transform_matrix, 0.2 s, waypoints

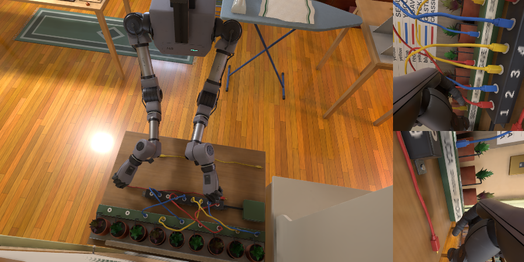R 687 -261 50, 14 -73 -67, 98 2 17, 11, tips 15 28 124, 22 64 125, 5 43 74, -11 40 66, -27 38 59. L 740 225 109, 35 65 -67, -93 32 -18, 11, tips 15 -28 125, 22 -64 126, 5 -44 74, -11 -40 66, -27 -38 59. Base. Camera 989 105 1158, -48 0 -87, -7 100 3
right matrix: 0.110 0.985 0.136 0.687 0.686 0.025 -0.728 -0.261 -0.720 0.173 -0.672 0.050; gripper: 0.011; thumb: 0.015 0.028 0.124; index: 0.022 0.064 0.125; middle: 0.005 0.043 0.074; ring: -0.011 0.040 0.066; little: -0.027 0.038 0.059
left matrix: -0.098 -0.932 0.349 0.740 -0.686 0.317 0.654 0.225 -0.721 -0.175 -0.671 0.109; gripper: 0.011; thumb: 0.015 -0.028 0.125; index: 0.022 -0.064 0.126; middle: 0.005 -0.044 0.074; ring: -0.011 -0.040 0.066; little: -0.027 -0.038 0.059
base: 0.000 0.000 0.000

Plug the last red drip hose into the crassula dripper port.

right matrix: 0.110 0.984 0.136 0.687 0.686 0.024 -0.727 -0.260 -0.719 0.174 -0.673 0.050; middle: 0.005 0.043 0.073
left matrix: -0.098 -0.932 0.349 0.741 -0.687 0.317 0.654 0.225 -0.720 -0.176 -0.671 0.109; thumb: 0.015 -0.029 0.125; index: 0.022 -0.066 0.126; ring: -0.011 -0.040 0.065
